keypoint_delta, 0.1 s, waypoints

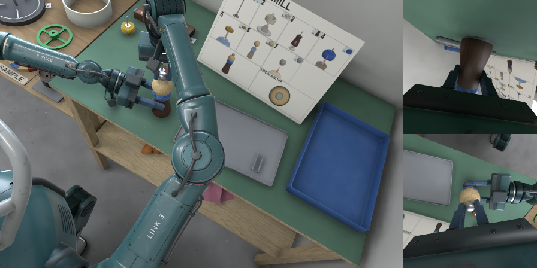R -13 585 460, 0 100 0, -100 0 -2, 21. L -10 695 459, 96 24 -16, 16 0 99, 44. Base. Camera 762, 13 88 45, 99 -15 0

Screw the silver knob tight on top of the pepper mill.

R501500500489500499509500500 L499500500499500491502500509 B500500500
